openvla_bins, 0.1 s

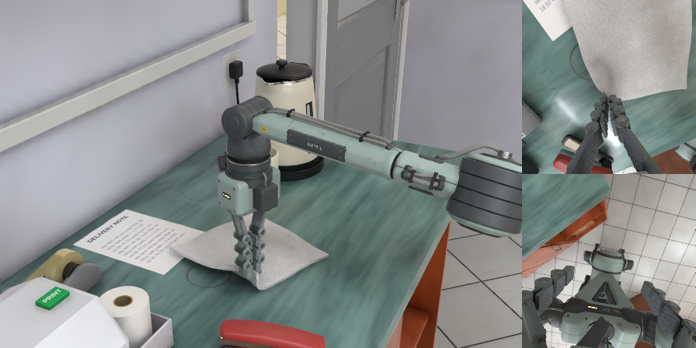R 613 -189 1201, 1 90 43, 95 -14 27, 116. L -17 142 1015, 0 90 43, 75 -29 60, 4. Camera 614, -1 -90 -43

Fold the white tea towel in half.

128 128 128 128 128 128 255 130 125 128 126 127 130 0
